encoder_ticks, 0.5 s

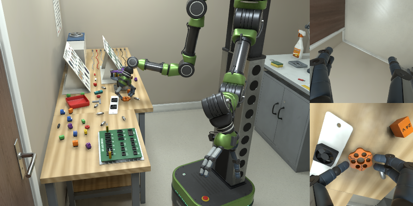R joints 30 0 100 27 -73 134, 475 -393 816, -3 0 -100, -97 -25 3, 51, tips 0 -35 132, 12 33 132, -12 33 133. L joints 41 37 76 -30 -114 -46, 532 686 991, 33 34 -88, -94 6 -33, 126, tips 0 75 145, 12 -74 147, -12 -74 147. Torso joints 651. Base. Camera 1099 1331 1654, -39 -81 -43, -90 43 1
2388,2048,3189,2358,1220,3572,51,0,-35,132,12,33,132,-12,33,133,2514,2464,2915,1707,755,1525,126,0,75,145,12,-74,147,-12,-74,147,651,0,0,2048

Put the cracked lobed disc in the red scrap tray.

2389,2046,3179,2360,1230,3565,51,0,-35,132,12,33,132,-12,33,133,2514,2464,2915,1707,755,1525,126,0,75,145,12,-74,147,-12,-74,147,651,0,0,2048
